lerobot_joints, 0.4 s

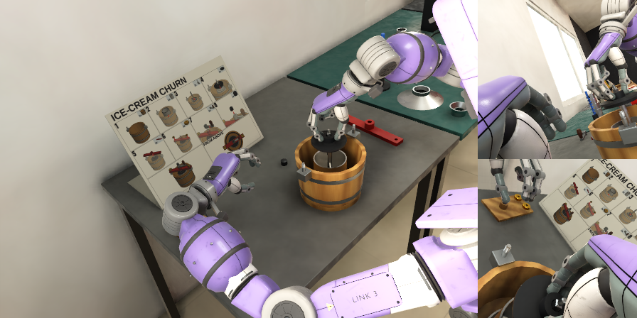R joints 132 24 -69 105 -105 86 -135, 523 41 963, -1 0 -100, 82 57 -1, 23, tips 15 28 124, 23 66 125, 6 66 125, -10 43 56. L joints 90 52 -25 70 135 -81 -54, 579 251 942, 4 -74 -67, -36 61 -70, 37, tips 15 -21 124, 24 -72 125, 6 -72 125, -10 -40 66. Torso joints 245. Base. Camera -19 678 1557, 66 -44 -61, -64 -76 -14
{"right_j1.pos": 132.4, "right_j2.pos": 23.7, "right_j3.pos": -68.9, "right_j4.pos": 104.9, "right_j5.pos": -105.5, "right_j6.pos": 85.6, "right_j7.pos": -134.7, "right_grip.pos": 24, "right_thumb_x.pos": 14.9, "right_thumb_y.pos": 27.8, "right_thumb_z.pos": 124.2, "right_index_x.pos": 23.1, "right_index_y.pos": 65.5, "right_index_z.pos": 125.2, "right_middle_x.pos": 6.4, "right_middle_y.pos": 66.3, "right_middle_z.pos": 124.7, "right_ring_x.pos": -10.4, "right_ring_y.pos": 43.3, "right_ring_z.pos": 55.7, "left_j1.pos": 89.6, "left_j2.pos": 52.1, "left_j3.pos": -25.5, "left_j4.pos": 69.6, "left_j5.pos": 135.5, "left_j6.pos": -80.6, "left_j7.pos": -54.2, "left_grip.pos": 38, "left_thumb_x.pos": 14.9, "left_thumb_y.pos": -20.7, "left_thumb_z.pos": 124.2, "left_index_x.pos": 24.1, "left_index_y.pos": -72.5, "left_index_z.pos": 125.0, "left_middle_x.pos": 6.3, "left_middle_y.pos": -72.4, "left_middle_z.pos": 125.2, "left_ring_x.pos": -9.9, "left_ring_y.pos": -40.1, "left_ring_z.pos": 65.9, "t1.pos": 245.2, "forward.pos": 0.0, "left.pos": 0.0, "turn_left.pos": 0.0}

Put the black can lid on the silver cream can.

{"right_j1.pos": 131.3, "right_j2.pos": 24.5, "right_j3.pos": -69.3, "right_j4.pos": 106.6, "right_j5.pos": -106.8, "right_j6.pos": 84.6, "right_j7.pos": -133.8, "right_grip.pos": 8, "right_thumb_x.pos": 16.1, "right_thumb_y.pos": 40.1, "right_thumb_z.pos": 121.1, "right_index_x.pos": 22.0, "right_index_y.pos": 58.6, "right_index_z.pos": 123.2, "right_middle_x.pos": 6.4, "right_middle_y.pos": 61.3, "right_middle_z.pos": 122.9, "right_ring_x.pos": -10.4, "right_ring_y.pos": 43.4, "right_ring_z.pos": 55.7, "left_j1.pos": 89.6, "left_j2.pos": 52.1, "left_j3.pos": -25.5, "left_j4.pos": 69.6, "left_j5.pos": 135.5, "left_j6.pos": -80.5, "left_j7.pos": -54.2, "left_grip.pos": 38, "left_thumb_x.pos": 14.7, "left_thumb_y.pos": -20.5, "left_thumb_z.pos": 124.2, "left_index_x.pos": 24.0, "left_index_y.pos": -72.4, "left_index_z.pos": 124.9, "left_middle_x.pos": 6.6, "left_middle_y.pos": -72.3, "left_middle_z.pos": 125.2, "left_ring_x.pos": -10.1, "left_ring_y.pos": -40.1, "left_ring_z.pos": 65.6, "t1.pos": 245.3, "forward.pos": 0.2, "left.pos": 0.0, "turn_left.pos": 0.0}
